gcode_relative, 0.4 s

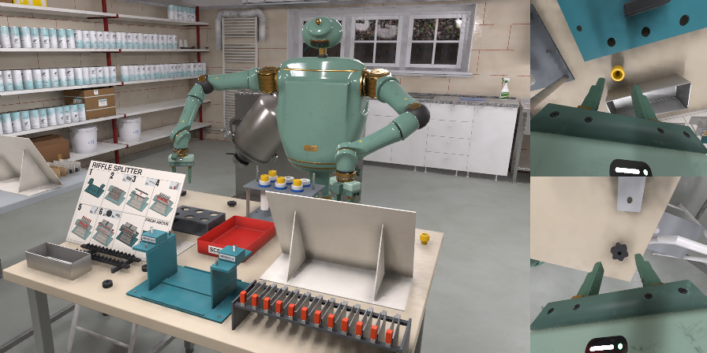R 256 -578 74, 0 0 -100, 46 -89 0, 56. L 427 221 102, 0 0 -100, 50 86 0, 48. Base. Camera 1939 570 663, -88 -38 -27, -40 92 1

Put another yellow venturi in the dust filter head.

T2 G91 G1 X-0.3 Y-0.5 Z-27.5
